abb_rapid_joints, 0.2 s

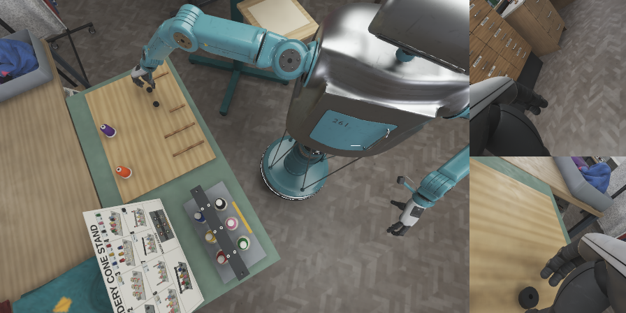R joints 48 98 -135 54 56 9 119, 18 -848 51, 0 1 -100, 5 -100 -1, 44, tips 15 18 124, 21 76 125, 4 77 126. L joints -32 53 -8 128 7 -48 48, 294 324 -14, 0 0 -100, -100 0 0, 96, tips 15 12 123, 21 -106 124, 4 -106 125. Torso joints 357. Base. Camera 506 -249 928, -29 -11 -95, -28 96 -3
T_ROB_R: MoveAbsJ [47.7,97.5,-135.2,54.2,55.8,8.6,119.3], vmax, fine, tool0;
T_ROB_R: g_MoveTo 43.7;
T_ROB_R: Set_thumb [15.3,17.6,124.3];
T_ROB_R: Set_index [21.1,76.2,125.1];
T_ROB_R: Set_middle [4.0,76.5,125.6];
T_ROB_L: MoveAbsJ [-31.6,52.6,-8.0,127.9,6.7,-47.9,48.3], vmax, fine, tool0;
T_ROB_L: g_MoveTo 96.0;
T_ROB_L: Set_thumb [15.2,11.9,123.1];
T_ROB_L: Set_index [21.2,-105.6,124.3];
T_ROB_L: Set_middle [4.1,-106.2,125.3];
Set_torso [356.8];
Set_base [0.0,0.0,0.0];

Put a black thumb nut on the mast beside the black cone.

T_ROB_R: MoveAbsJ [51.6,91.3,-148.3,49.8,74.3,12.4,109.9], vmax, fine, tool0;
T_ROB_R: g_MoveTo 44.2;
T_ROB_R: Set_thumb [15.4,16.7,124.1];
T_ROB_R: Set_index [21.1,76.4,124.8];
T_ROB_R: Set_middle [4.0,76.3,126.1];
